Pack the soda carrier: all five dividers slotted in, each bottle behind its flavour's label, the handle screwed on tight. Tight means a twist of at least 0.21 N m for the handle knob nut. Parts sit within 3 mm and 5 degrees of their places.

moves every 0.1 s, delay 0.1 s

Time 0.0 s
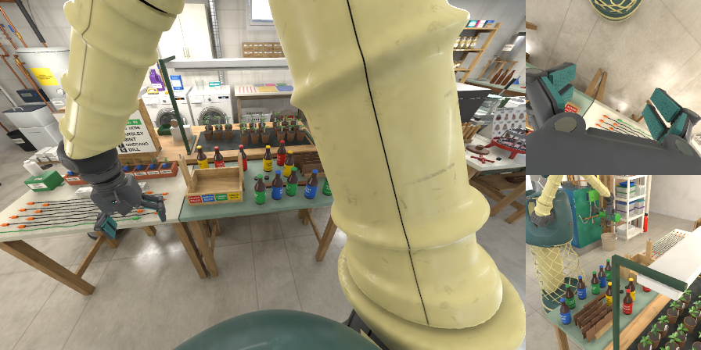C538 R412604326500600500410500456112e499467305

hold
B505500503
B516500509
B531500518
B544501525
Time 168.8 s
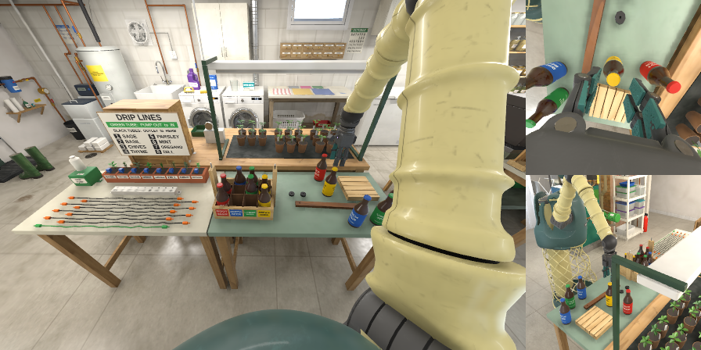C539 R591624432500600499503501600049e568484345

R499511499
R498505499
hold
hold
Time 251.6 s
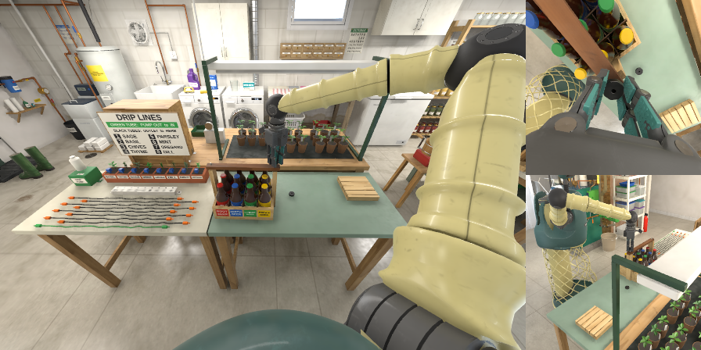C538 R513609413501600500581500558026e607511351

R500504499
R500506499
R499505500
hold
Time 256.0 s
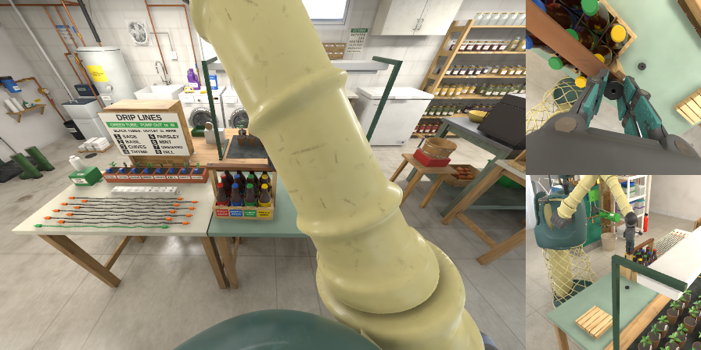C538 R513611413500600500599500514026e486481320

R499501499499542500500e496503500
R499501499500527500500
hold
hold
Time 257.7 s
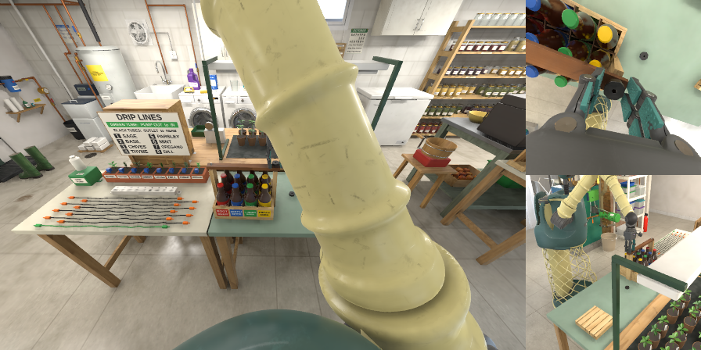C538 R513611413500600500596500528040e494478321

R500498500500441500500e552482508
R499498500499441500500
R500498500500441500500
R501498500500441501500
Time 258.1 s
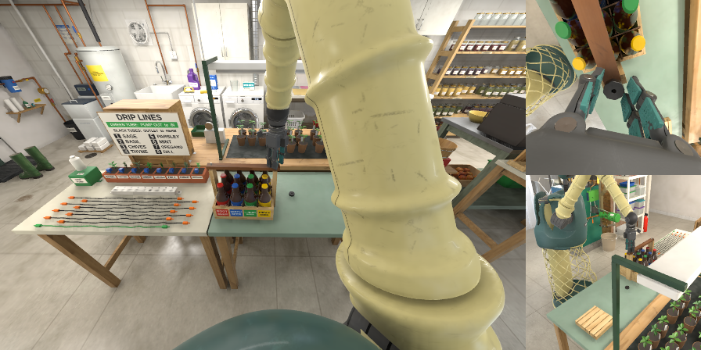C538 R513610413501600500539500592040e515471324

R500498499500442501500e554494510
R500499499500442500500
R500500500500442500500e552501512
R499500500500442500500
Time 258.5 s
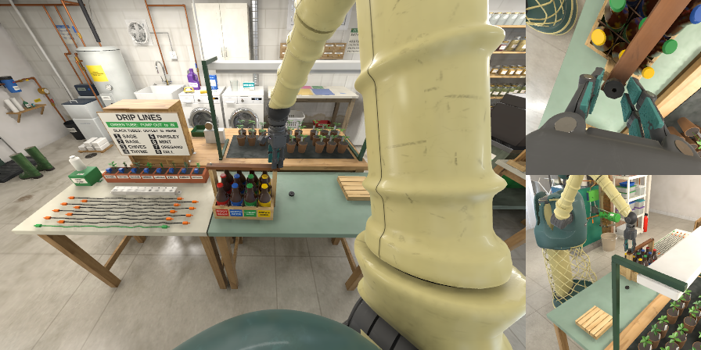C538 R513610413500600500453500588040e538469329

R500500500500442500500e553507513
R500500499500441500500
R500500500500442500500
R499500500500442500500e550517514
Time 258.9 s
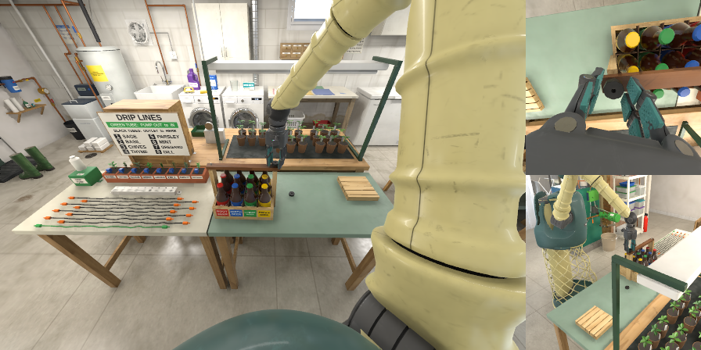C538 R513610413500600501402500520040e559473334

R499500500500442500500
R500500499500443500500
R500500499500441500500e546526514
R499500500500441500500
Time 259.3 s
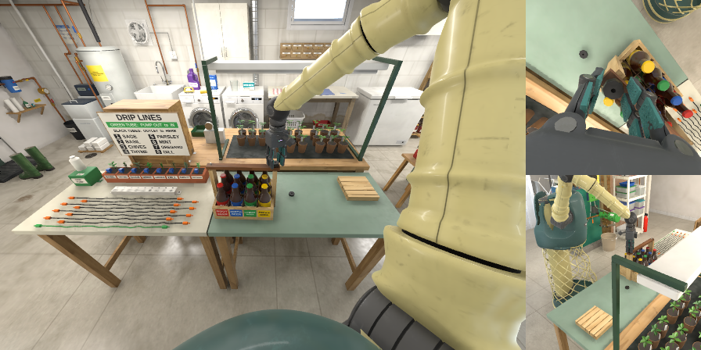C538 R513610413500600501429500429040e580483340

R500500500500442500500
R500500500500441500500e536530514
R499500499500442500500
R500500500500443500500e528529512
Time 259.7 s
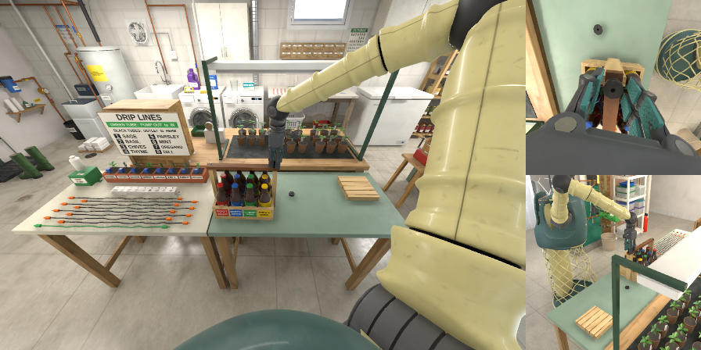C538 R513610413500600500510500400040e595495346

R500500500500444500500
R499500499500445500500e521527510
R499500499500444500500
R499500499500446500500
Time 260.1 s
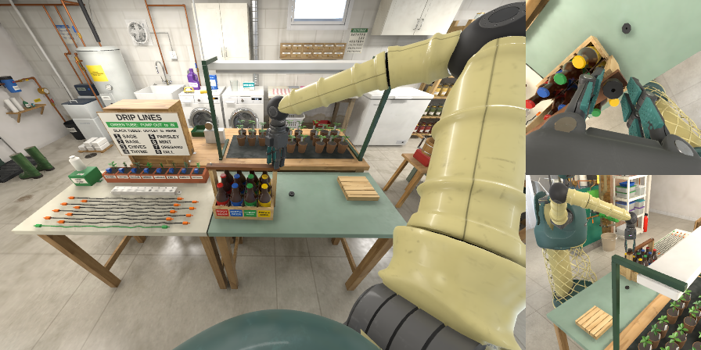C538 R513610413500600500574500433040e605506350

R499500499500447500500e514521507
R499500499500446500500
R500500500500446500500e511520506
R500500500500447500500
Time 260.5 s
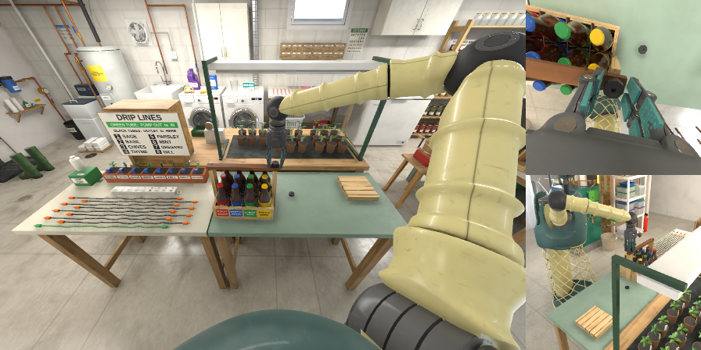C538 R513610413500600500600500506040e610515353

R500500499500448500460e509518505
R499499499500463500500
R499500499500483500500
hold
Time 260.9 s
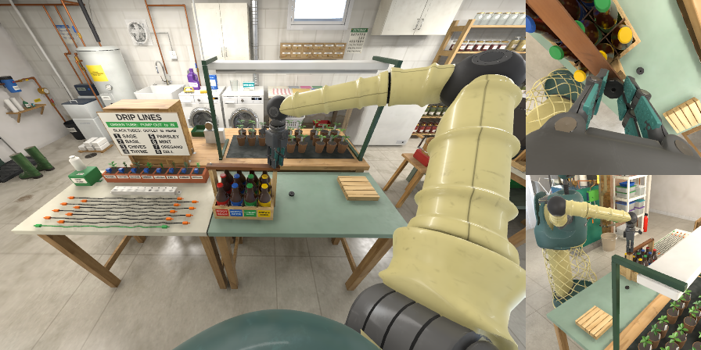C538 R513610413500600500582500557027e613520354

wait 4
R500500500
hold
hold
R500500500500522500500
R500500500500544500500e494488497
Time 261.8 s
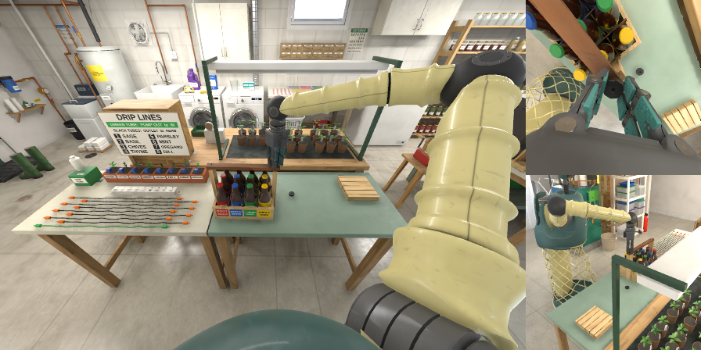C538 R513610413500600500588500547027e612519354

R500501500500553500500
R500501500500554500500
R500501500500555500500e489482494
R500501500500555500500
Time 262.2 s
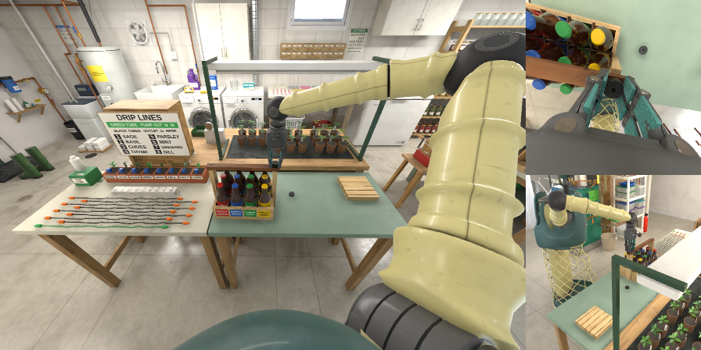C538 R513610413500600500595500469027e608511352

R500501500500555500500e486480494
R500501500500555500500
R501501500500556500500e482477492
R501501499500556499500
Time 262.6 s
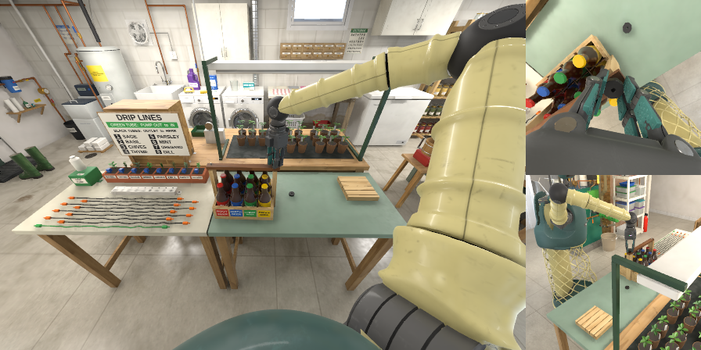C538 R513610413499600500531500405027e601502348

R501501499500557499500e475474490
R501501499499557499500
R501501499499557499500
R501501499499557499500e465471489
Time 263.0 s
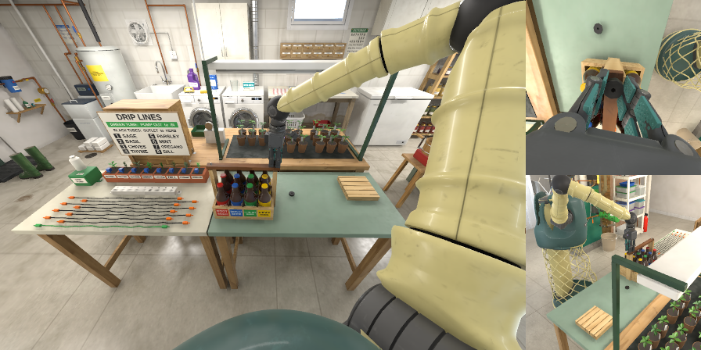C538 R513610413499600500458500409027e590490344

R501501499499557499500
R501501499499558499500e459474488
R500501499499558499500
R500501499499557499500
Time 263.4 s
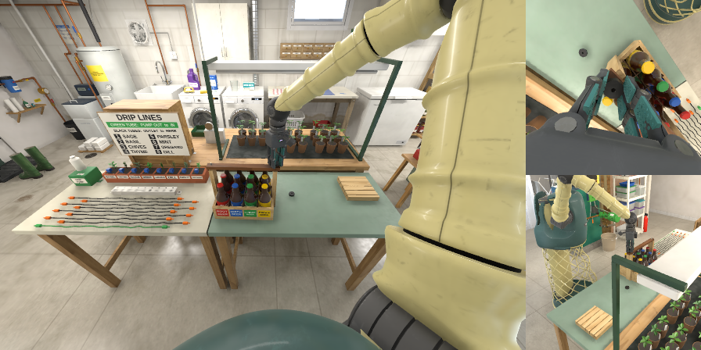C538 R513610413499600500403500474027e573479338

R500501499500557499500e453481487
R501501499500557499500
R501501499500557500500
R500501499500557499500
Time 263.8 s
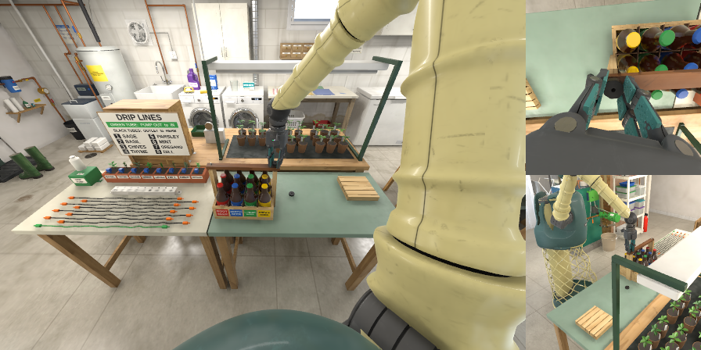C538 R513610413499600500423499564027e553472332

R500501499499557499500e448492489
R500501499500558499500
R500501499500557499500
R500501499499557499500e448502490
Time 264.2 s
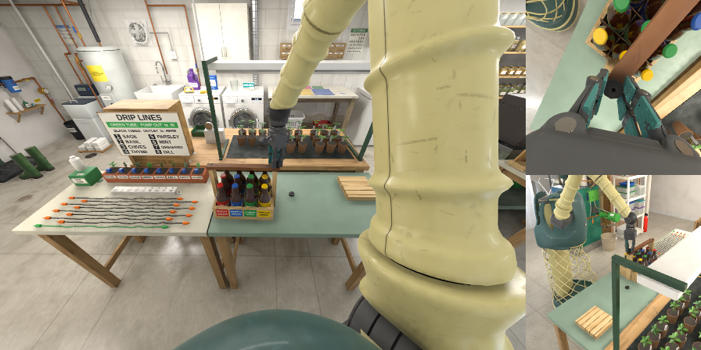C538 R513610413499600500489499599027e531469327

R500501499499557499500
R500501500499557499500
R500501500499557499500e448511492
R500501500499557499500
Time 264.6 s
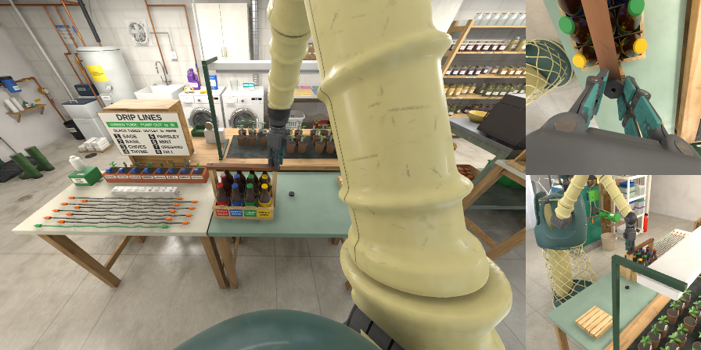C538 R513610413499600500568500574027e510472323

R500501500499558499500
R500501500499558499500e450520494
R500501500499544499500
R500501500500521499500
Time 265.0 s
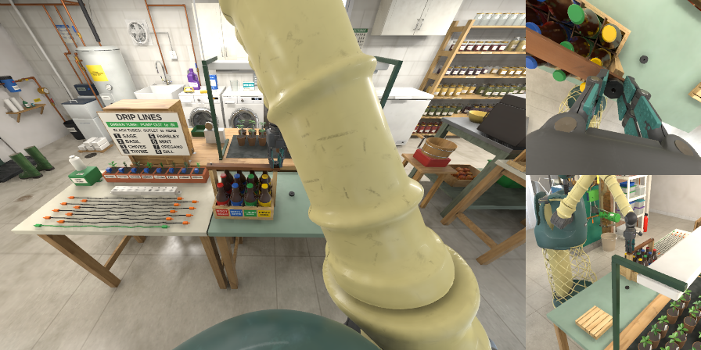C538 R513610413499600500600501503027e492479321

R500501500500505499500
hold
hold
R500501500500500499514
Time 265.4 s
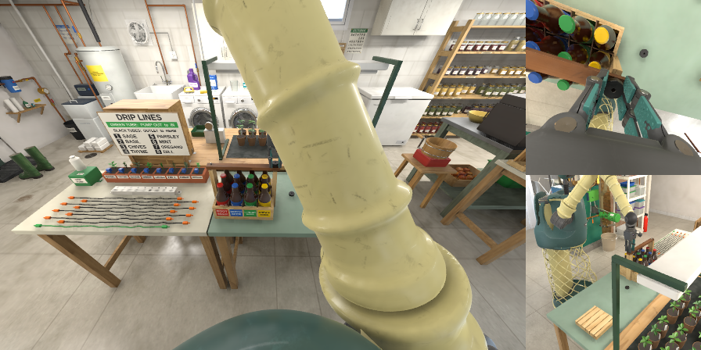C538 R513610413499600500600501498027e490479320

R500501500500500499513
hold
hold
R500499499500487500500
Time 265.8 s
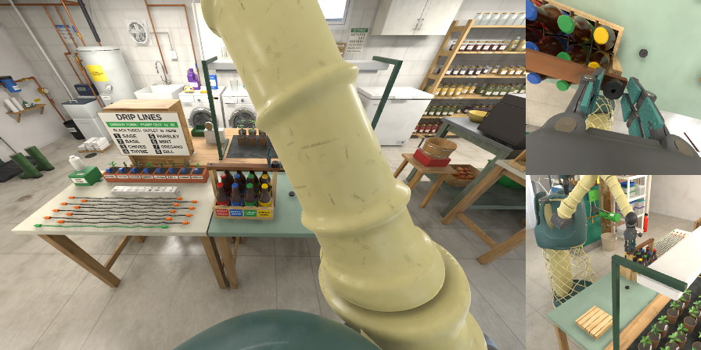C538 R513610413500600500600500501040e489480320

R500499499500463500500
R501500500500447500500
R501499500500442500500e550482508
R500499500500441500500
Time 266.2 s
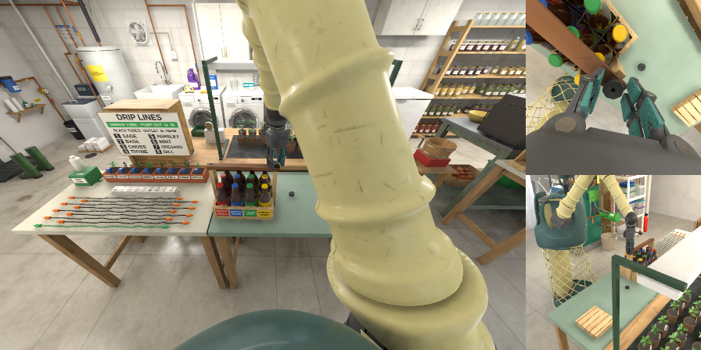C538 R513610413501600500571500571040e505474323

R499499500500441501500
R499500499500442500500
R500499500500442500500e552495510
R500499500500441500500
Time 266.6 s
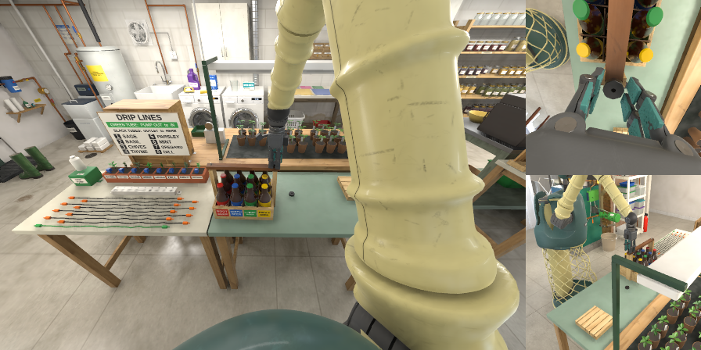C538 R513610413501600500501500600040e527470327

R500499500500441500500
R499500499499442500500e553504512
R499500500499442500500
R500500500500441501500
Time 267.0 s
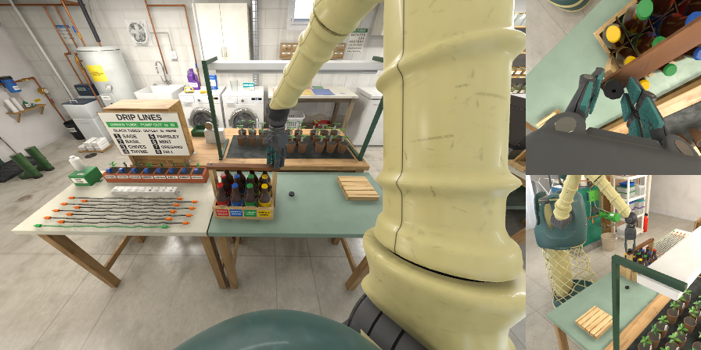C538 R513610413501600500423501564040e549471332

R501500500500443501500
R500500499500442500500e550517514
R499500499500441500500
R500500500500442500500
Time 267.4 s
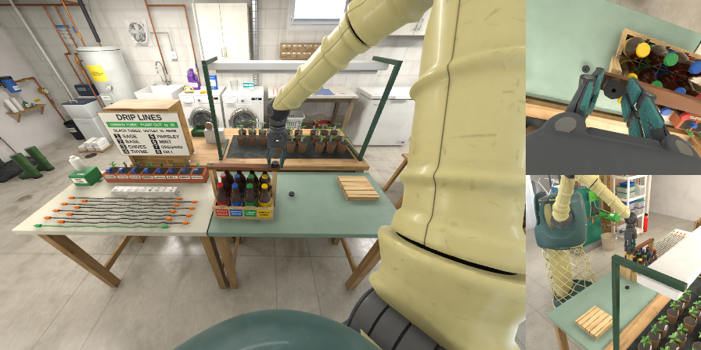C538 R513610413500600500404500471040e571478337

R500500500500442500500e545525514
R499500499500441500500
R499500499500442500500e539529513
R499500500500442500500
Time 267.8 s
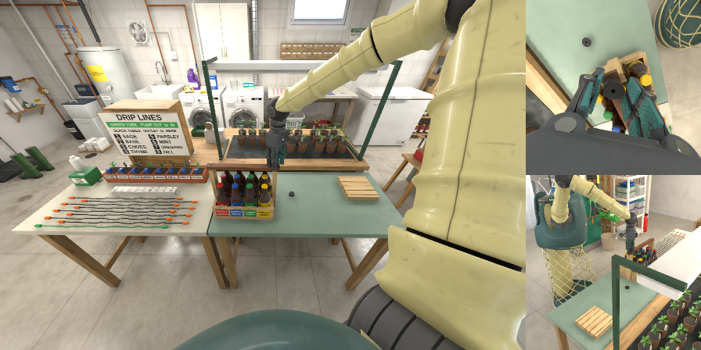C538 R513610413500600500461500408040e588489343

R500500500500441500500
R500500500500441500500e529529512
R499500499500443500500
R500500499500445500500e521526509
